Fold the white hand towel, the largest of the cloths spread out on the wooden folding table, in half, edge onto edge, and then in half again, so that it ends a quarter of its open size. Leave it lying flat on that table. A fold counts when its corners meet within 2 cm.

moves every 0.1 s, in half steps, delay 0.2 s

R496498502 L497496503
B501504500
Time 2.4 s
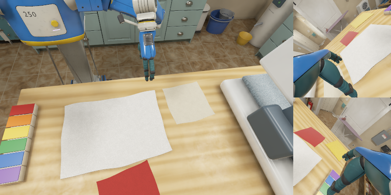C558 R410588288500600500524500403096t515488623i521606624m504606625e326569328 L507613355500600500476500597096t515512623i521394624m504394625e519614444

B502513500
L500498500 B504526499
R512496504 L509502502 B506538499
B508549499
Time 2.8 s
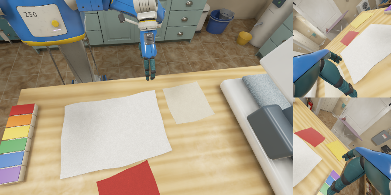C558 R413589288501600500524500403096t515488623i521606624m504606625e332569329 L510612355501600500476500597096t515512623i521394624m504394625e524614444

B509557499
B510562499
B510564499
B510563499
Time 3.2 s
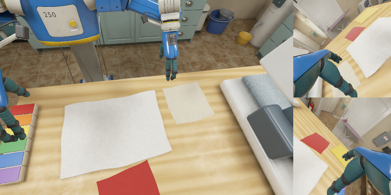C558 R435588290500600500524500403096t515488623i521606624m504606625e349569330 L532613357500600500476500597096t515512623i521394624m504394625e540614446

B510560499
B509553499
B507545499
B505534499
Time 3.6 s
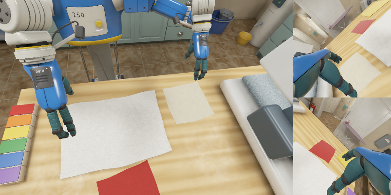C558 R462588292499600500524500403096t515488623i521606624m504606625e375569332 L559614359499600500477500597096t515512623i521394624m504394625e568614447

B504522500
hold
hold
R486498499
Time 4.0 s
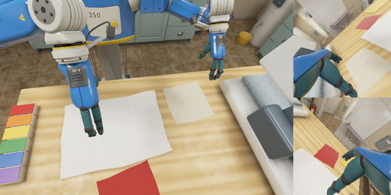C558 R475588294499600500524500403096t515488623i521606624m504606625e389569334 L573614360499600500477500597096t515512623i521394624m504394625e583613447

hold
hold
hold
hold
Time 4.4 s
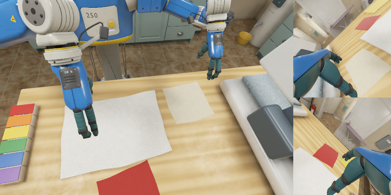C558 R472588293500600500523500403096t515488623i521606624m504606625e389569334 L569613359500600500477500597096t515512623i521394624m504394625e583613447

hold
hold
hold
hold
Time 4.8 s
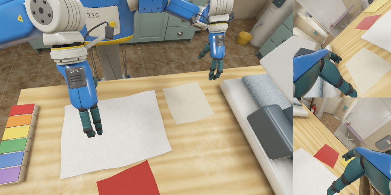C558 R474588293499600500524500403096t515488623i521606624m504606625e390569334 L572614359499600500477500597096t515512623i521394624m504394625e583614448

E498500
E481500
E452500
E423500
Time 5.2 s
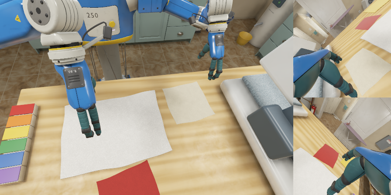C558 R473588293500600500524500403096t515488623i521606624m504606625e390569334 L571613359500600500477500597096t515512623i521394624m504394625e583614448

E409500
E416500
E444500
hold
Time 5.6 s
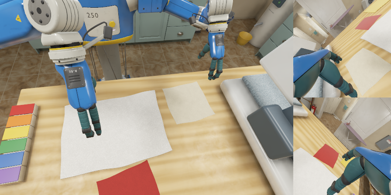C558 R473588293500600500524500403096t515488623i521606624m504606625e390569334 L571613359500600500477500597096t515512623i521394624m504394625e583614448

hold
hold
hold
hold
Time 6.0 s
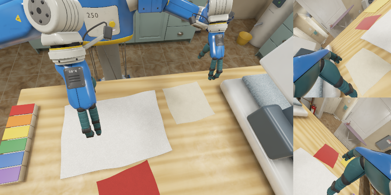C558 R473588293500600500524500403096t515488623i521606624m504606625e390569334 L571613359500600500477500597096t515512623i521394624m504394625e583614448

hold
R487508503t500505501i500495501m500494500 L480500489t500495501i500505501m500506500
R476522505t500511501i500488501m500488500 L458502476t500489501i500512501m500512500
R462538504t500508501i500493501m500488500 L433506459t500492501i500507501m500512500
R454546504t500505500i500496500m500495500 L417508449t500495500i500504500m500505500
R450552505498500500500t500501500 L408512445498500500500t500499500
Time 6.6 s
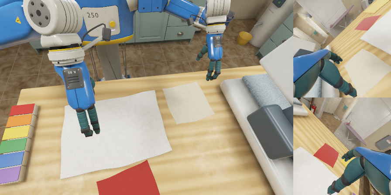C558 R471591294500600500524500403086t515496624i521596626m504597625e386572334 L566614356500600500477500597086t515504624i521404626m504403625e584612443

R451554508t500508501i500494500m500498500 L408514445t500492501i500506500m500502500
R455554509t500503500i500497500 L410518445t500497500i500503500
R457556507t500508501i500497501m500497500 L412518446498502500500t500492501i500503501m500503500e471518408
R460558505500502500500t500498500i500501500m500499500 L412522446t500502500i500499500m500501500
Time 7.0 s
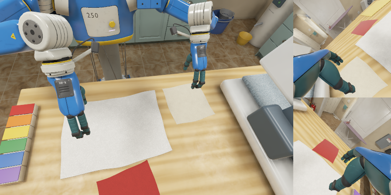C558 R462602294500600499524499403076t515502625i521592626m504593625e376578336 L549617344500600500476500597076t515498625i521408626m504407625e583611426

R460558505t500498499 L412524446t500502499
R460558505t500497499 L412528446498500500500t500503499
R462560506498500500500 L414528446
R464560506 L415532448
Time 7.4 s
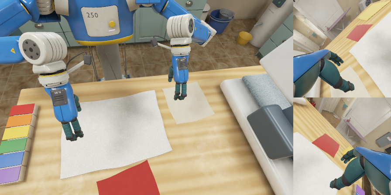C558 R454614295500600499523499403075t515502625i521592626m504592625e367584340 L532623333500600500477500597075t515498625i521408626m504408625e575615408

R468562507e465522521 L415536448498500502500
R470562506 L419540449
R470562506 L423542450496502499500
R474556507498500498500 L431542458
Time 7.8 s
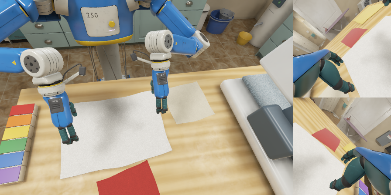C558 R447627295500600498523498403076t515501624i521593626m504592625e360589344 L516630322500600499477501597076t515499624i521407626m504408625e565619395

R478546505 L442538467
R485534505 L456530476
R491524504 L471520483
R497512503 L486510491
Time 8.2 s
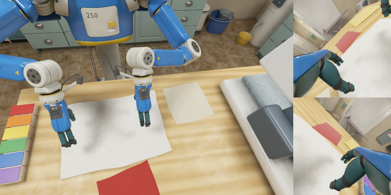C558 R442638296501600497523497403076t515501624i521593626m504592625e356594347 L503638313501600498478502597076t515499624i521407626m504408625e556622387

hold
hold
R502496502
hold
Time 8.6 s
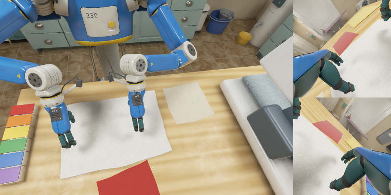C558 R442641296501600497523497403076t515501624i521593626m504592625e355595348 L500641311501600498478503597076t515499624i521407626m504408625e554623386

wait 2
R502494502 L503496505
L503494505
R501494504
R501496504
hold
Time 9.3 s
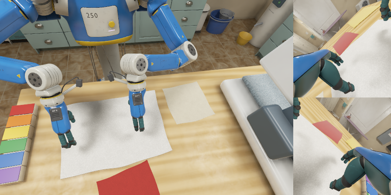C558 R442641296501600497523497403076t515501624i521593626m504592625e355595348 L500640311501600498478503597076t515499624i521407626m504408625e554623387

hold
R502520500 L500520502
R502542500 L500542502
R502552500 L500554502
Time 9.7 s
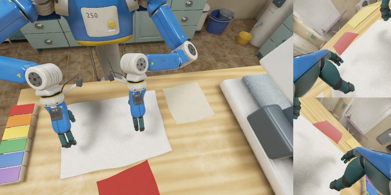C558 R442641296501600497523497403076t515501624i521593626m504592625e355595348 L500641311501600497478503597076t515499624i521407626m504408625e554623387

R500544500 L500544502
R500530502 L500532502
R500520502 L502520502
R502508502 L502510502
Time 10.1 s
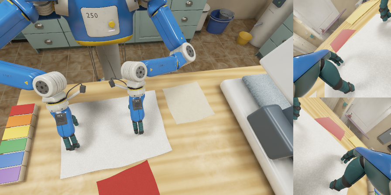C558 R442651296501600498523497403076t515501624i521593626m504592625e356600349 L500651311501600498478503597076t515499624i521407626m504408625e554628390

hold
Rm500501500
hold
Lm500499500
Rt500506500i500496500m500495500 Lt500494500i500504500m500505500
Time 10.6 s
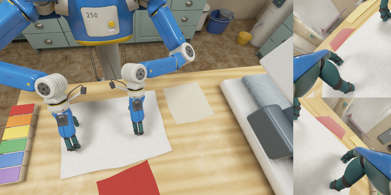C558 R442652296501600498523497403076t515501624i521593626m504592625e356601349 L500652311501600498478502597076t515499624i521407626m504408625e554628390

hold
Rt500506500i500496500m500495500 Lt500494500i500504500m500505500
Rt500506500i500496500m500495500 Lt500494500i500504500m500505500
Rt500506500i500496500m500495500 Lt500494500i500504500m500505500
Rt500506500i500496500m500495500 Lt500494500i500504500m500505500
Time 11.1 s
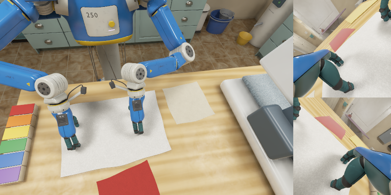C558 R442652296501600498523497403068t515505624i521588626m504587625e356601349 L500652311501600498478502597069t515496624i521412626m504412625e554628390

Rt500506501i500496500m500495500 Lt500493500i500504500m500505500
Rt500506501i500496500m500495500 Li500504500m500505500
Ri500496500m500495500 Lt500494501i500504500m500505500
Ri500495500m500495500 Lt500494501i500505500m500505500
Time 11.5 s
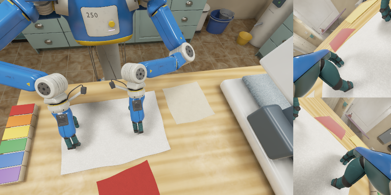C558 R442652296501600498523497403060t515508624i521583626m504582625e356601349 L500652311501600498478503597060t515492624i521416626m504417625e554628390

R500502500i500495500m500495500 Li500505500m500505500
Ri500495500m500495500 Lt500496500i500505500m500505500
Rt500499500i500494500m500495500 Lt500496500i500505500m500505500
Ri500494500m500495500 Li500506500m500505500
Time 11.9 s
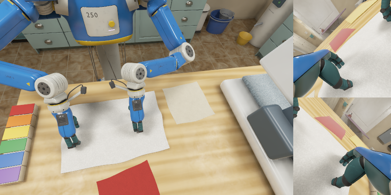C558 R442652296501600498523497403052t515510625i521576626m504576625e356601349 L500652311501600498478502597052t515490625i521422626m504424625e554628390

Ri500494500m500495500 Lt500495500i500506500m500505500
Ri500494500m500494500 Li500506500m500505500
Ri500494500m500494500 Li500506500m500505500
Ri500494500m500494500 Lt500494500i500507500m500505500
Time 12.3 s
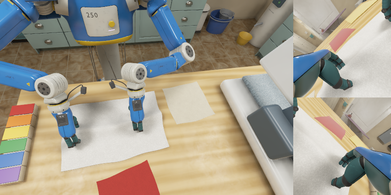C558 R442652296501600498523497403046t515509625i521569626m504570626e356601349 L500652311501600498478502597044t515489625i521429626m504430625e554628390

Ri500494500m500494500 Li500507500m500505500
Ri500494500m500494500 Lt500493500i500507500m500505500
Ri500493499m500493499 Lt500493499i500508499m500505500
Ri500493500m500493499 Lt500492499i500508499m500505500
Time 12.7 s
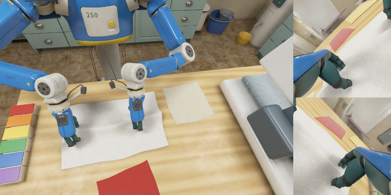C558 R442652296501600497523497403040t515508625i521562626m504565626e356601349 L500652311501600498478503597036t515486625i521435626m504435625e554628390

Ri500494500m500493499 Lt500492500i500507499m500505500
Ri500494500m500494500 Li500506500m500505500
Ri500493499m500494500 Lt500493500i500506500m500505500
Ri500494499m500494500 Lt500492500i500506500m500505500
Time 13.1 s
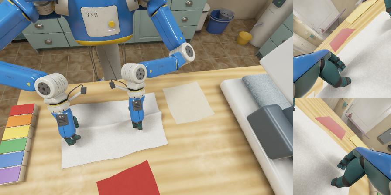C558 R442652296501600497523497403033t515508625i521554626m504557626e356601349 L500652311501600497478503597023t515480625i521442626m504442625e554628390

Ri500495498m500494499 Lt500491500i500507499m500505500
Ri500497499m500493499 Lt500491499i500507498m500505500
Rt501509500m500498499 Lt500491499m500505500
Rt501513499i500497499m500498498 Lt500495499i500502499m500502500
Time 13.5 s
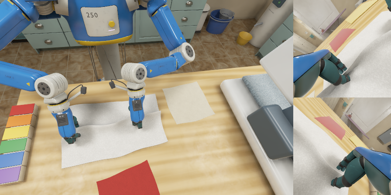C558 R442652296501600497523497403026t515507625i521547624m504550626e356601349 L500652311501600497478503597009t515473625i522450626m504449625e554628390

Rt501517498i499493497m500496498 Lt501492498i499504498m500501499
Rt500514499m500495499 Lt501487497i499507497m500502498
Rt500510499m500495499 Lt501487497i499508497m500503498
Rt500508499i500498499
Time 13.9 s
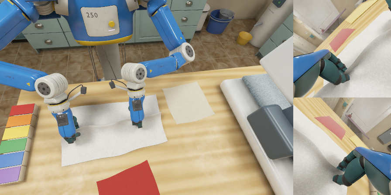C558 R442652296501600497523497403009t516521624i520543623m504547624e356601349 L500652311501600497478503597006t515471625i522450625m504450625e554628390

Rt500508499
hold
Rt500508499
hold
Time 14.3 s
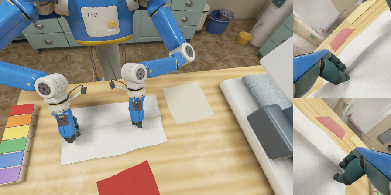C558 R442652296501600497523497403007t516523624i521544623m504545624e356601349 L500652311501600497478503597006t515471625i522450625m504450625e554628390

L502502502
R500496500 L502498502
R500490500 L502494500
R500480500t500508499e501486496 L502482500
R500468502e501478494 L502470502t501488497
R499454506 L499454504e503476484
